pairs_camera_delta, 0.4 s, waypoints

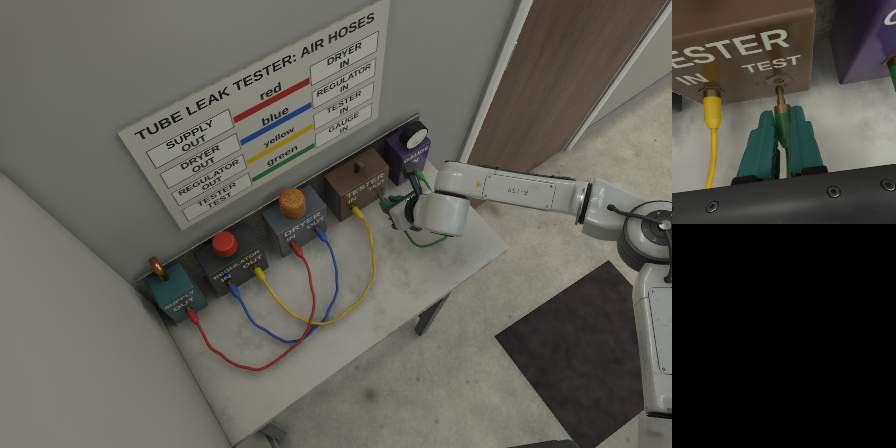R 122 -44 1118, -37 -13 92, 82 -52 25, 15. Camera 1041, -1 -45 -90

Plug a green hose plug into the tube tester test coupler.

position x=-3 y=-5 z=+3 grip=-15
